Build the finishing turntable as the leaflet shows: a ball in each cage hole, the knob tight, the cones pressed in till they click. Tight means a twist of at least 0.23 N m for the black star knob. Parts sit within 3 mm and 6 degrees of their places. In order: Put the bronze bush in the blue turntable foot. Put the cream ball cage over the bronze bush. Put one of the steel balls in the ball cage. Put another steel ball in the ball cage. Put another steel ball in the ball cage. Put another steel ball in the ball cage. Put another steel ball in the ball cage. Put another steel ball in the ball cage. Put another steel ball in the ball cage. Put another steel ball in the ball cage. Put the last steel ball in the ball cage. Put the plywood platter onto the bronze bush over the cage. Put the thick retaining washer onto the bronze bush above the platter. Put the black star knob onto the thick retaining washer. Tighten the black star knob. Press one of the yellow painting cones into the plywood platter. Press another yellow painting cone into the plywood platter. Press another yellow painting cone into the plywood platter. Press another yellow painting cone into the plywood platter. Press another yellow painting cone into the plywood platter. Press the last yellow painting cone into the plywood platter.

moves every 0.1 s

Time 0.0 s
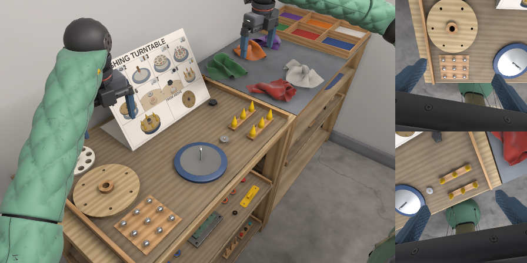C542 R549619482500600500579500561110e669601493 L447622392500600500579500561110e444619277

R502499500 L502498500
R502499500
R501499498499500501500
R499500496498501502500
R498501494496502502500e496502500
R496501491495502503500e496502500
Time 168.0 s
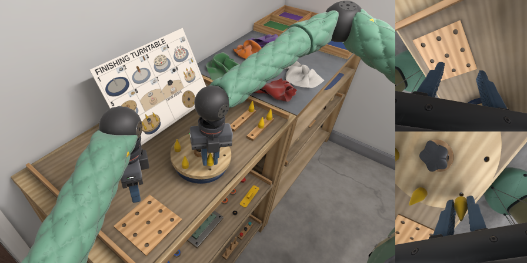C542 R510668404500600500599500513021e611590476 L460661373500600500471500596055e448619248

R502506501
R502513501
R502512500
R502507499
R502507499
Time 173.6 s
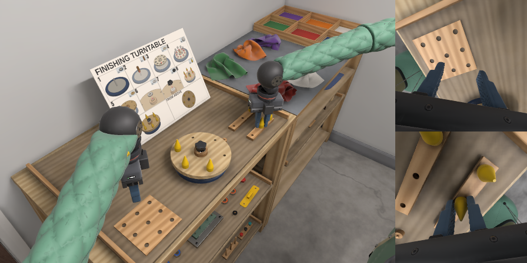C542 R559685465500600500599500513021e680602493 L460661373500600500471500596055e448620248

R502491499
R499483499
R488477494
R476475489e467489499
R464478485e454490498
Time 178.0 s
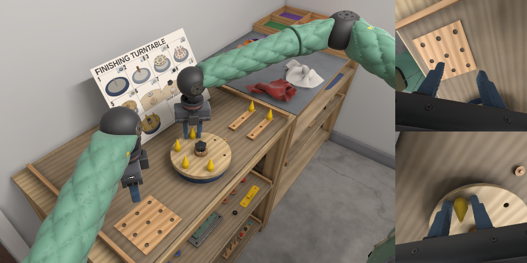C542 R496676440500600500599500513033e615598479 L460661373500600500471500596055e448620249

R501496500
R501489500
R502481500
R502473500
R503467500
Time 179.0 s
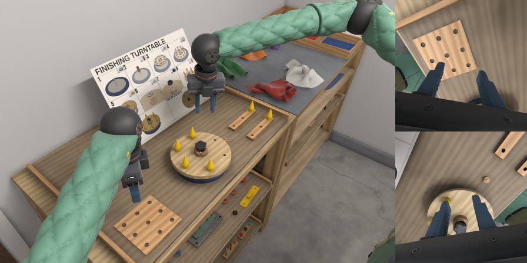C542 R508655451499600500599501513038e629588483 L460661373500600500471500596055e448620249

R539504533e534508513
R538507531e532509511
R537508530e533510510
R538508532e534511509
R538507532e532508507
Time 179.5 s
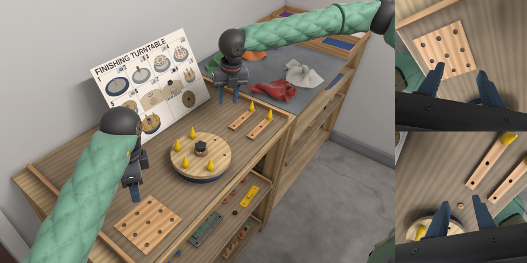C542 R528659468500600500599500513038e651591490 L460661373500600500471500596055e448619248

R539507532
R539507531
R537510530
R536512531e530511503
R531516526e524511502
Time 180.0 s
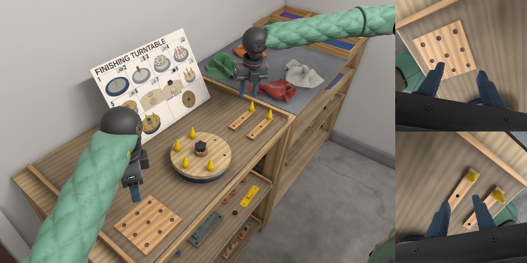C542 R548665485499600500599501513038e673595492 L460661373500600500471500596055e448619248

R525519519e514510501
R514517510e505511501
R505510504
R501504500
hold
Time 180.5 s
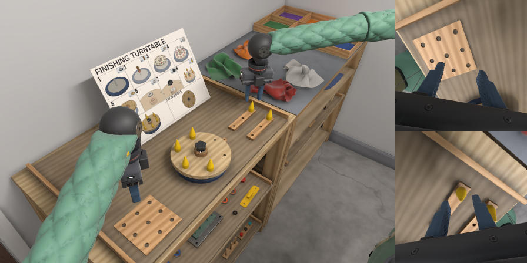C542 R553672489500600500599500513038e679598493 L460661373500600500471500596055e448619248

hold
hold
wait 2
R501509500
R501520500
R501524500
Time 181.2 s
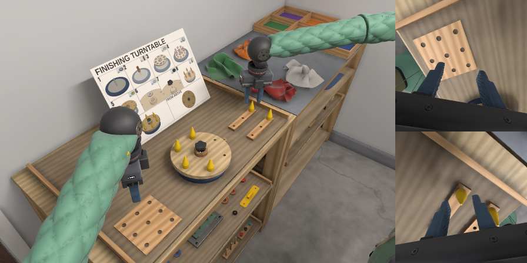C542 R553677489500600500599500513038e678601493 L460661373500600500471500596055e448619248

R501522500
R502517499e492508501
R502510499 Le498503506
R501503500e493502500
Re493501500
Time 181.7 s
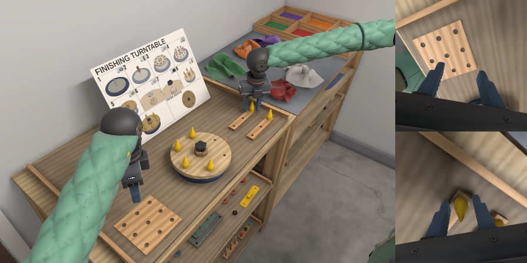C542 R553685489500600500599500513038e678604493 L460661373500600500471500596055e448620248

hold
R502501499500500500462
R502499500
hold
hold
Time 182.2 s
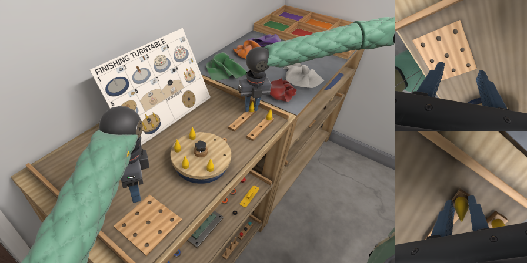C542 R553685489500600500599500513021e678603493 L460661373500600500471500596055e448619248

hold
hold
R501497500
R501491500
R500483497
R495477484
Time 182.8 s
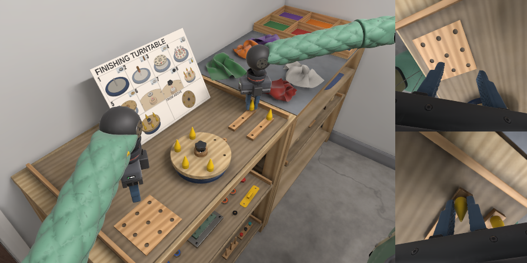C542 R553682489500600500599500513021e678602493 L460661373500600500471500596055e448619248

R488474469
R482477458e473490499
R480483453e466491498
R479487451e466496498
R479488449e464497497
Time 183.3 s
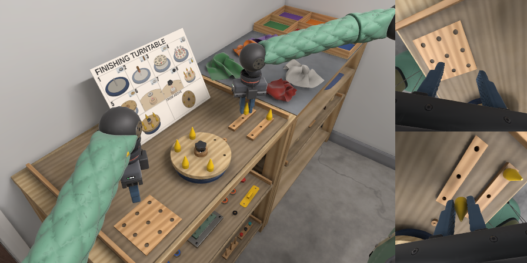C542 R543671467500600501599500513021e666596492 L460661373500600500471500596055e448619248

R480488451e463497496
R480488451e460495494
R479489450e457494492
R479489451
R479489450
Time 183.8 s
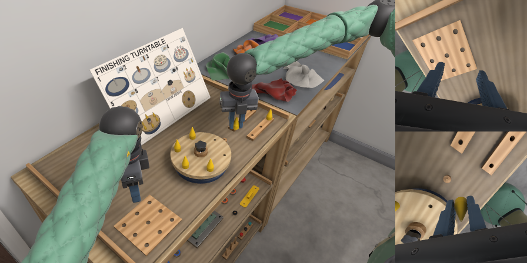C542 R531666440500600500599500513021e646592489 L460661373500600500471500596055e448619248

R480492451
R482500456e459501488
R486507464
R493509480
R499508493
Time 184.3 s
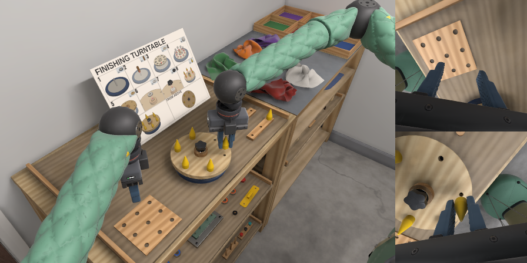C542 R522667419500600501599500513021e629592484 L460661373500600500471500596055e448619249

R502504499
hold
hold
hold
hold
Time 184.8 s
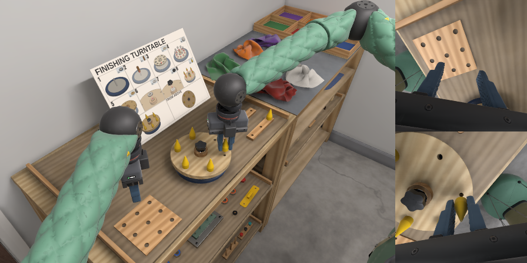C542 R522668419500600500599500513021e628593484 L460661373500600500471500596055e448619248

R501506501
R501513502
R502512501
R502507500
R501507499
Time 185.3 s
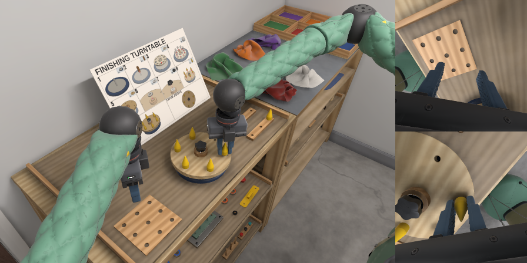C542 R522673419500600500599500513021e628596484 L460661373500600500471500596055e448619248

R501508499
R501505500
hold
hold
hold
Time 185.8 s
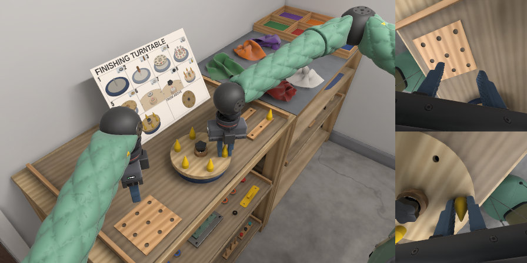C542 R522675419500600500599500513021e628597484 L460661373500600500471500596055e448619248

R501500500500500500500
R501499500500500500515
R501499500500500500513
hold
hold
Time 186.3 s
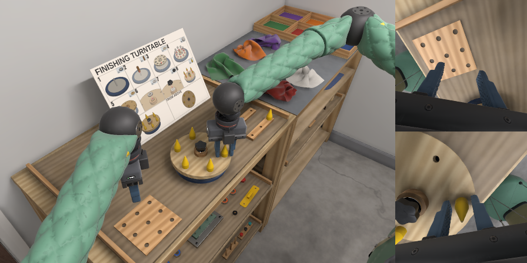C542 R521676419500600500599500513034e628597484 L460661373500600500471500596055e448619248

R502497500
R502490500
R501481500e496491497
R501472499
R502466500
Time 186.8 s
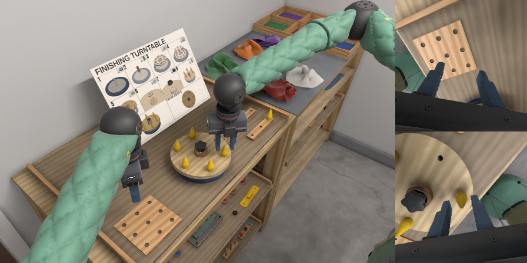C542 R521667419500600500599500513034e628593484 L460661373500600500471500596055e448619248

R507463506
R513464513500500500504
R521474524e526490507
R529487534e536496510
R532498537
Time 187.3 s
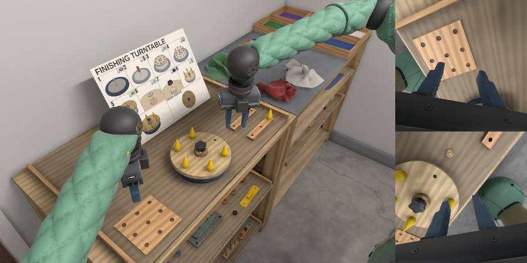C542 R532654431500600500599500513038e642586487 L460661373500600500471500596055e448619249

R532504537
R531507536
R531508536e537510507
R532508537e536509505
R532508537e536510504
